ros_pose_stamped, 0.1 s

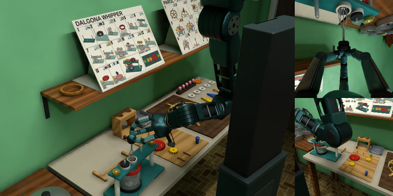R 260 211 1049, 68 60 -42, -41 78 47, 0, tips 0 -11 151, 9 5 152, -3 2 148. Base. Camera -525 797 1698, 68 -57 -45, -64 -77 0
pose: {position: {x: 0.2600, y: 0.2111, z: 1.0492}, orientation: {x: -0.078, y: 0.839, z: 0.319, w: 0.434}}
gripper: {position: 0.0002}
thumb: {thumb_x: 0.0000, thumb_y: -0.0107, thumb_z: 0.1513}
index: {index_x: 0.0095, index_y: 0.0055, index_z: 0.1517}
middle: {middle_x: -0.0031, middle_y: 0.0018, middle_z: 0.1476}
base: {forward: 0.0000, left: 0.0000, turn_left: 0.000}

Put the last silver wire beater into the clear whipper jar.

pose: {position: {x: 0.2600, y: 0.2111, z: 1.0442}, orientation: {x: -0.079, y: 0.839, z: 0.319, w: 0.434}}
gripper: {position: 0.0000}
thumb: {thumb_x: 0.0010, thumb_y: -0.0027, thumb_z: 0.1475}
index: {index_x: 0.0014, index_y: -0.0035, index_z: 0.1457}
middle: {middle_x: -0.0030, middle_y: -0.0012, middle_z: 0.1470}
